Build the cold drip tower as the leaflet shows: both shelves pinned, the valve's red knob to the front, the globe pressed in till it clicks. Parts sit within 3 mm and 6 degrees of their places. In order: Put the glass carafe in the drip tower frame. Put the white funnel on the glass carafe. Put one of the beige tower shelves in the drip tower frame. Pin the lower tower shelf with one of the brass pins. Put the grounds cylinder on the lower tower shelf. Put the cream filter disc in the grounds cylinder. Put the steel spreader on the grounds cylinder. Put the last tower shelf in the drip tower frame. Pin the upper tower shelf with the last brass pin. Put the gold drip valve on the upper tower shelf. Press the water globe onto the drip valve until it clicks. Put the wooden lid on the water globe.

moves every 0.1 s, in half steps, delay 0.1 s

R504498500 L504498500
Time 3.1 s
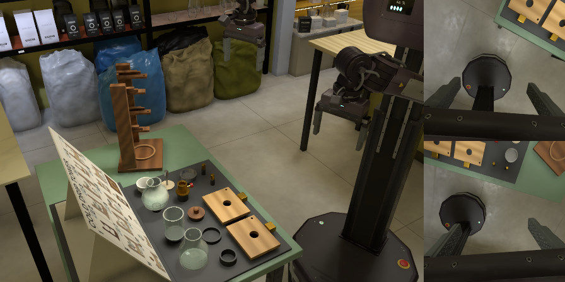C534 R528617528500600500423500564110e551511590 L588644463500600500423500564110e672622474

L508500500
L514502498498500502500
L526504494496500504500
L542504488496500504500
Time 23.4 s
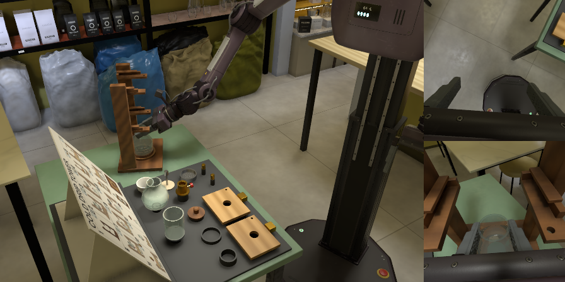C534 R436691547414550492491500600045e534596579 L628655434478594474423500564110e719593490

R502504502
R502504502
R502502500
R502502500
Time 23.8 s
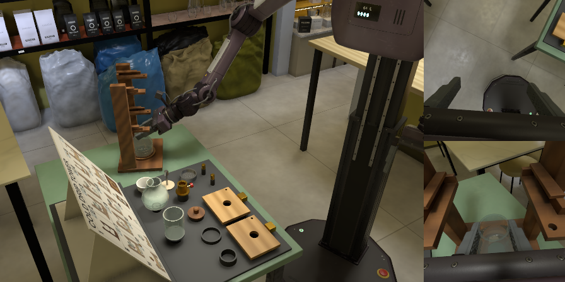C534 R435692547414550492491500600045e535597578 L628655434478594474423500564110e719593490

R504502500
R504502500
R502502500
R502502500
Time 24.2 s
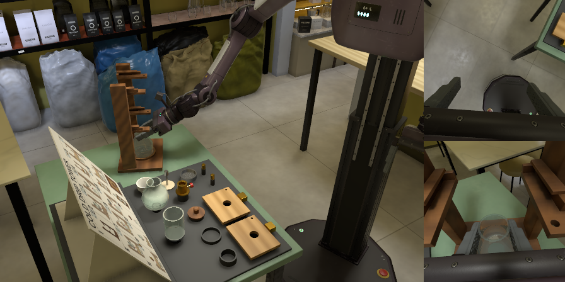C534 R435693547414550492491500600045e535598577 L628655434478594474423500564110e719593490

R502498500
hold
hold
hold
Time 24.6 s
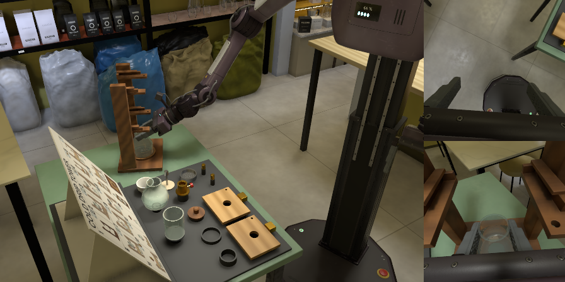C534 R435693547414550492491500600045e535598577 L628655434478594474423500564110e719593489

hold
hold
R502498500500500500514
R502498500500500500513
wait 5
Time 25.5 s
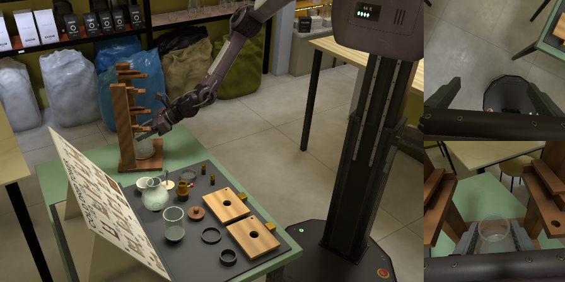C534 R435693547414550492491500600058e535598577 L628655434478594474423500564110e719593489

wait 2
R506496500
R510496502
R518494504
R528492504500500500504
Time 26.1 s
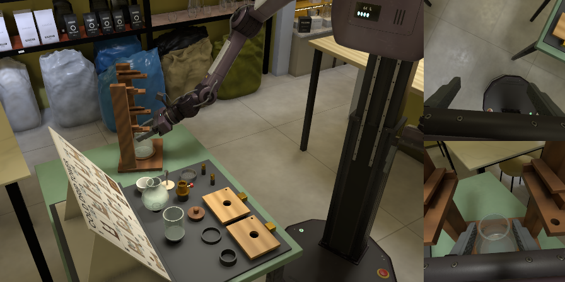C534 R436693547414550492491500600058e535598577 L628655434478594474423500564110e719593490

R534492504
R538492502
R536492504
R534490504
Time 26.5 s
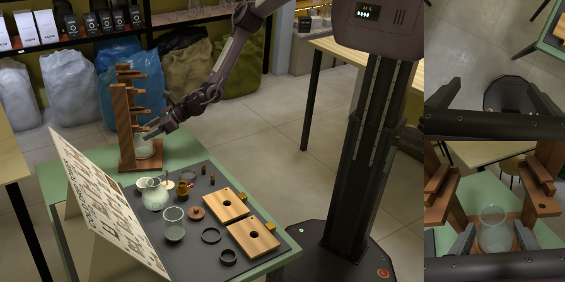C534 R443692548414550492491500600062e537595582 L628655434478594474423500564110e719593490

R530492502
R522494500
R510496500500500502503
R504496500
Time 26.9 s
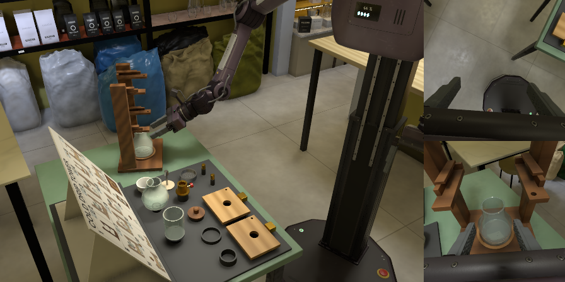C534 R449691548414550492491500600062e538593585 L628655434478594474423500564110e719593489

R502498500500500500500
R502498500500500500495
hold
hold
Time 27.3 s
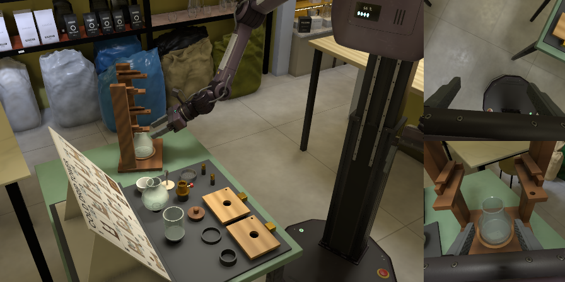C534 R449690548414550492491500600065e538593585 L628655434478594474423500564110e719593489

R506496496500498498506
R510494490500496496500
R516492486502492494500
R524490478502488492504
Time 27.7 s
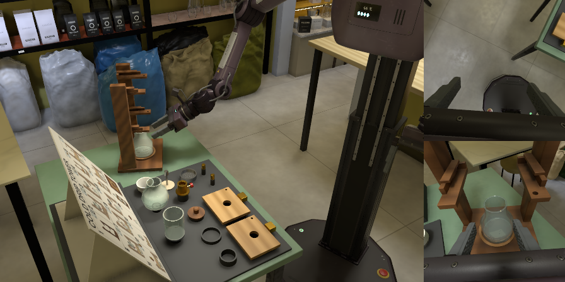C534 R450690547415552490488500599061e538592586 L628655434478594474423500564110e719593489

R530486470504486490500
R536484462504482486500
R544484458504478484500e470446510
R546484456504476484505
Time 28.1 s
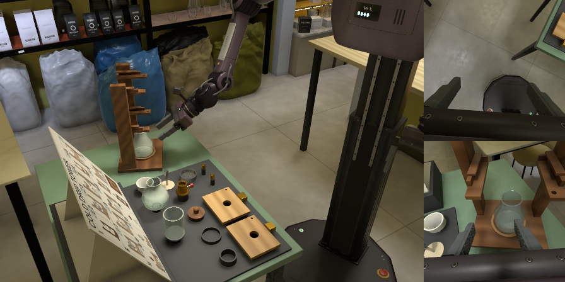C534 R457687540422559482476499597064e534584589 L628655434478594474423500564110e719593490

R538486454504476482500
R528490450506476482500
R516494448508474484500
R508496444508474484500
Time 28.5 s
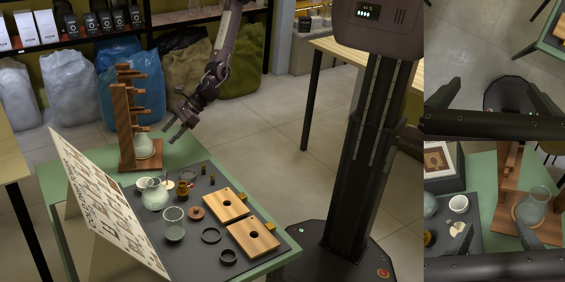C534 R465685530434570471459499591069e528574589 L628655434478594474423500564110e719593490

R498500440508476484500
R488502438508476484500
R482506440508476486500
R478510446510476486500
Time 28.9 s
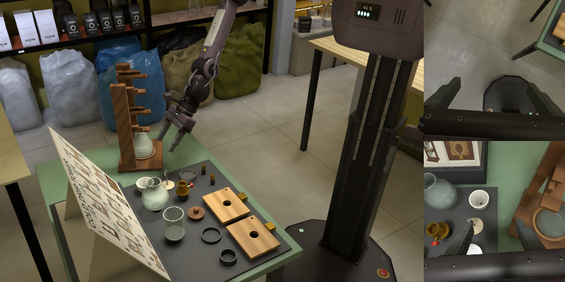C534 R463686516449579465442499582069e525574586 L628655434478594474423500564110e719593490

R478514450508480488500
R476514450506484490500
R478518456506486492500
R478520460504490494500
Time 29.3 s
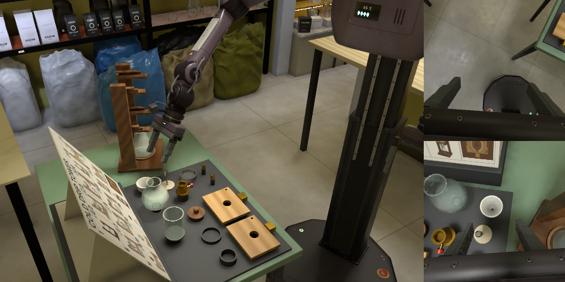C534 R457689505461584463431500572069e523583578 L628655434478594474423500564110e719593490

R480526470504494496500
R478524476502496498500
R482520482502496500500
R486516486502496500500
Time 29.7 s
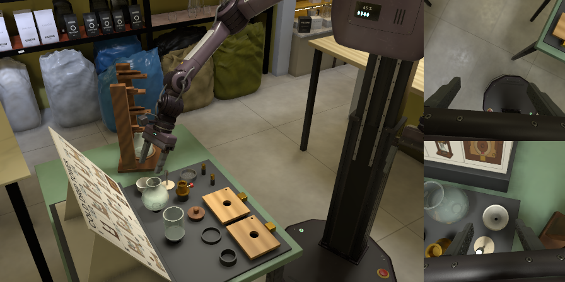C534 R452695498466586463427500569069e522591568 L628655434478594474423500564110e719593490

R492510492
R496504494
hold
R502498500
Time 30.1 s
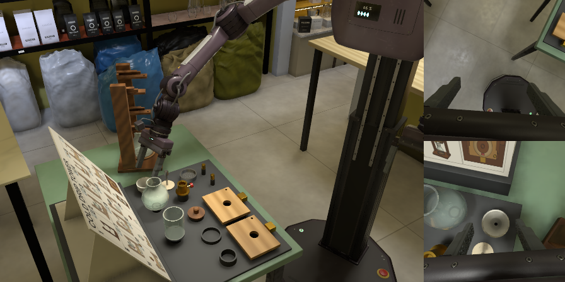C534 R450698496466587463426500568069e522594562 L628655434478594474423500564110e719593490

hold
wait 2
R502502500
R500506500
R500512500
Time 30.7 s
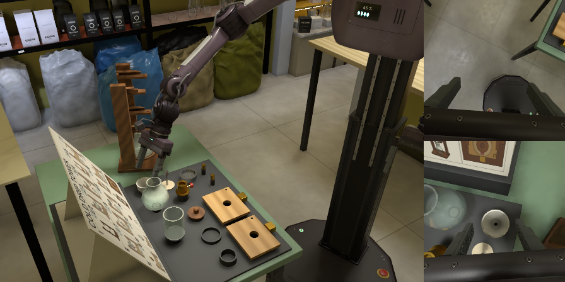C534 R450698497466587463426500568069e522594562 L628655434478594474423500564110e719593490

R500518498
R500524498
R498526498
R498526496
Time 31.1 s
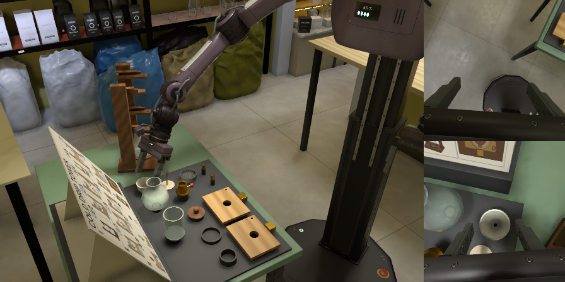C534 R449703496466587463426500568069e522597558 L628655434478594474423500564110e719593490

R498524494
R500522496
R500520496
R502516498
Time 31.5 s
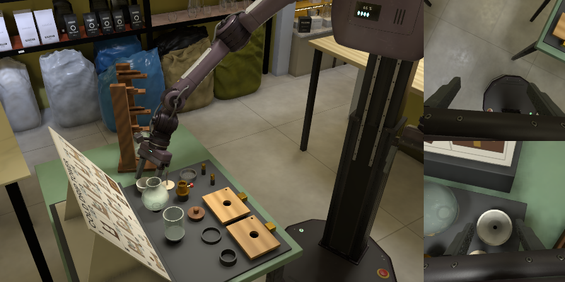C534 R449709495466587463426500568069e523600551 L628655434478594474423500564110e719593490

R502512498
R502508502
R502504502
hold
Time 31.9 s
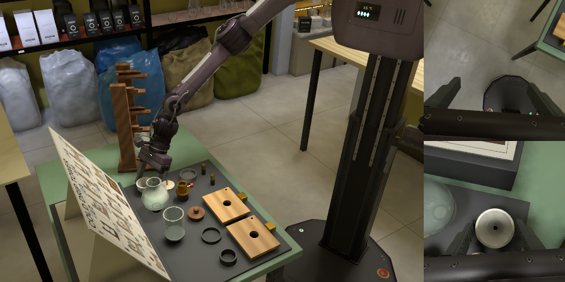C534 R448712495466587463426500568069e523601546 L628655434478594474423500564110e719593490

R502498500
R502498500500500500494
hold
hold
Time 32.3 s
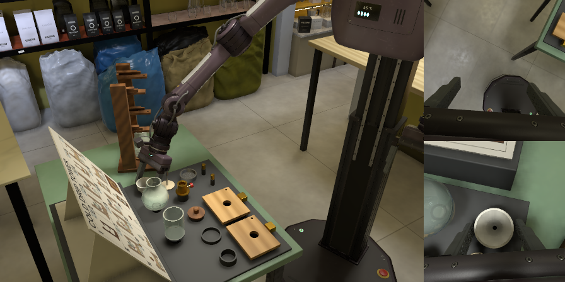C534 R448712495466587463426500568069e523601545 L628655434478594474423500564110e719593490

hold
R502496500500500500494
R502496500500500500494
R502496500500500500494
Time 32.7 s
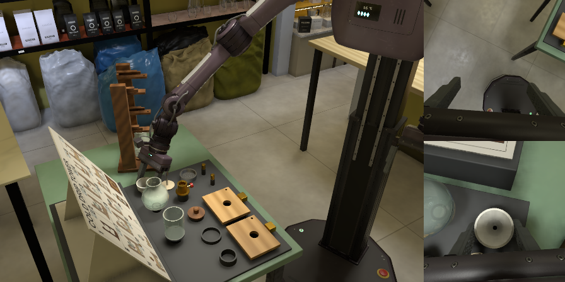C534 R448712495466587463426500568058e523601545 L628655434478594474423500564110e719593490

hold
R502498500500500500494
hold
hold
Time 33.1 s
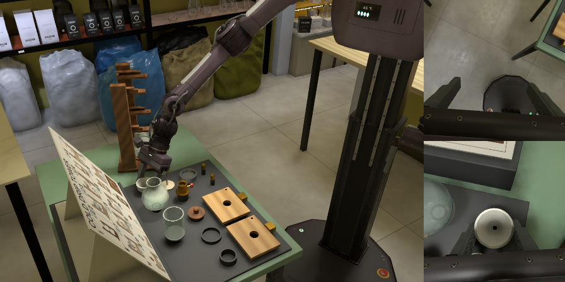C534 R448712495467587463426500568057e523601545 L628655434478594474423500564110e719593490

R504494500
R502488500
R500482502
R502476502
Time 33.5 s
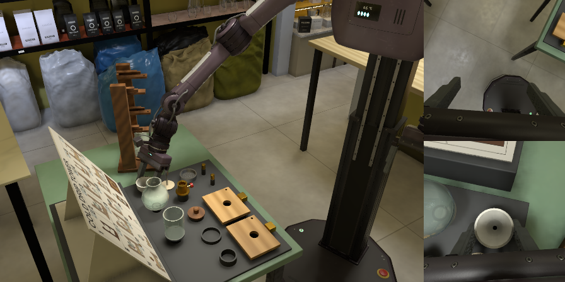C534 R448711495467587463426500568057e523601546 L628655434478594474423500564110e719593490

R504470500
R502462500
R504458502
R508458506
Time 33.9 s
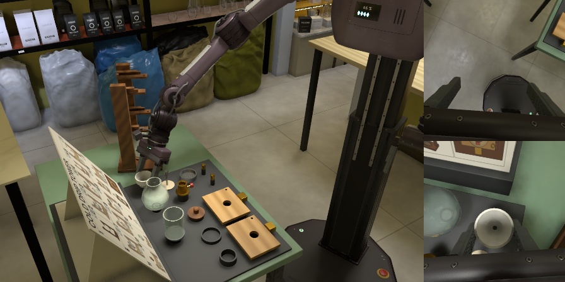C534 R448704495466587463426500568057e522599553 L628655434478594474423500564110e719593490

R514456508500502500500
R520452512500506500500
R528450518498508502500e498464560
R534452526498510502500
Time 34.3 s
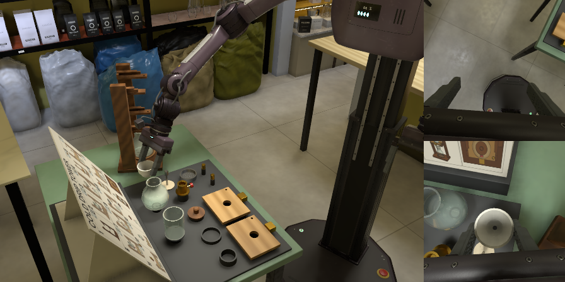C534 R451695497465587465429500570057e522594564 L628655434478594474423500564110e719593490

R538458534500514500500
R540462542500518500500
R542470550500522500500
R542474558500524500500
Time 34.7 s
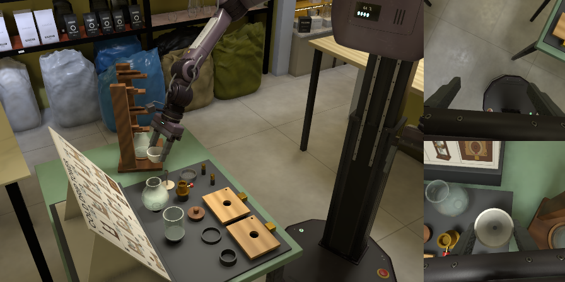C534 R460685507460587470439500580057e523580580 L628655434478594474423500564110e719593490

R542480564500526500500
R540486566500528500500
R534490566500528500500
R526490568500526500500
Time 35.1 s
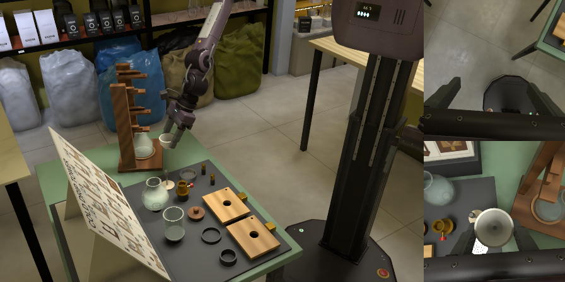C534 R468682520455587478455500589057e522570585 L628655434478594474423500564110e719593490

R518492570500526500500
R510496570500526500500
R504498570500524500500
R500498570500522500500
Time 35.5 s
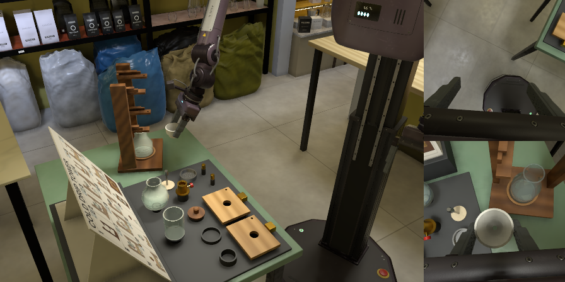C534 R470681535452587486473500596057e518558585 L628655434478594474423500564110e719593490

R492498560500520500500
R484496548502518502500
R480496536502512502500
R476500524500508500500
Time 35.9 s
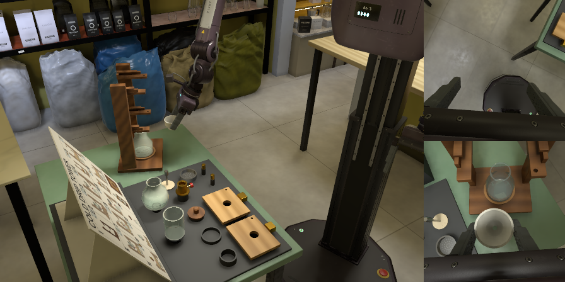C534 R468681547450587494487500599057e516551582 L628655434478594474423500564110e719593490

R470500512500506500500
R466498502
R466496498
R472498498
